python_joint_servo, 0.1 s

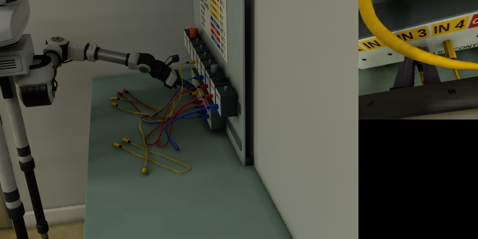R joints -88 96 101 106 118 27 -37, 818 288 73, 82 0 -58, -1 -100 0, 14. Torso joints 604. Base. Camera 531 -1659 871, 10 90 -43, 99 -14 -6
arm.servo_j([-1.533, 1.677, 1.762, 1.843, 2.051, 0.479, -0.650])
arm.gripper.move(0.014)
torso.move(0.604)
base.move(0.000, 0.000, 0.000)

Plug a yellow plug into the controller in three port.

arm.servo_j([-1.532, 1.676, 1.763, 1.842, 2.051, 0.477, -0.649])
arm.gripper.move(0.028)
